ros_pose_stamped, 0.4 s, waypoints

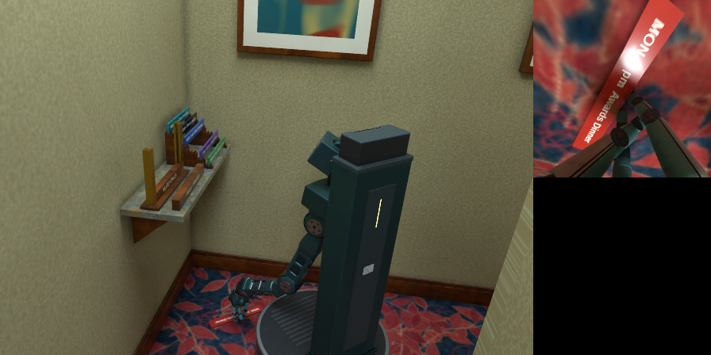R 452 129 25, 1 0 -100, -100 8 -1, 31, tips 0 31 139, 17 10 162, -18 11 162. Base. Camera -958 937 1529, 76 -50 -42, -53 -85 5
pose: {position: {x: 0.4519, y: 0.1295, z: 0.0249}, orientation: {x: -0.678, y: 0.735, z: -0.003, w: 0.001}}
gripper: {position: 0.0310}
thumb: {thumb_x: 0.0000, thumb_y: 0.0312, thumb_z: 0.1386}
index: {index_x: 0.0166, index_y: 0.0096, index_z: 0.1619}
middle: {middle_x: -0.0182, middle_y: 0.0105, middle_z: 0.1625}
base: {forward: 0.0000, left: 0.0000, turn_left: 0.000}

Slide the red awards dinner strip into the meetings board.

pose: {position: {x: 0.4519, y: 0.1295, z: 0.0389}, orientation: {x: -0.676, y: 0.737, z: 0.000, w: 0.003}}
gripper: {position: 0.0292}
thumb: {thumb_x: 0.0000, thumb_y: 0.0350, thumb_z: 0.1346}
index: {index_x: 0.0138, index_y: 0.0083, index_z: 0.1612}
middle: {middle_x: -0.0152, middle_y: 0.0091, middle_z: 0.1614}
base: {forward: -0.0002, left: 0.0000, turn_left: 0.000}
